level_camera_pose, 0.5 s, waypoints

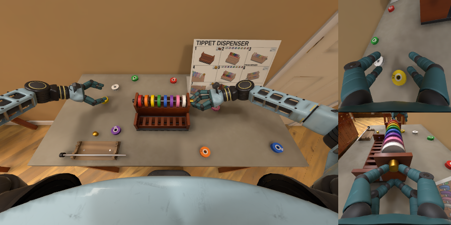R 126 457 342, -91 42 1, 2 1 100, 15, tips 19 -17 130, 19 14 130, -19 4 130, -19 -5 130. L -362 460 406, 68 56 47, 26 42 -87, 57, tips 19 37 131, 19 -36 131, -19 -36 131, -19 37 131. Base. Head 0 58. Camera 542, 0 85 53, 100 0 0
R531614335409542501502501600015t500500500i500500500m500500500r500500500 L410615352568556547526542413057t500500500i500500500m500500500r500500500 B500500500 E500500

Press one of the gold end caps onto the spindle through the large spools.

R532614335409542501502501600000t500524488i500462472m500463469r500537470 L405619354575542552552511415057r500501500
